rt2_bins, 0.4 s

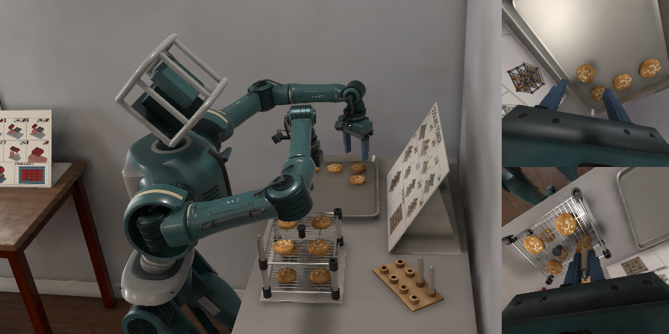R 355 73 220, 0 0 -100, 28 96 0, 14. L 473 456 115, 0 0 -100, -71 71 0, 68. Base. Camera 539 -1399 1127, -19 85 -49, 98 16 -11

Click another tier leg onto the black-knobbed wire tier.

0 71 147 127 128 128 128 255 128 128 128 128 128 128 98 128 128 128
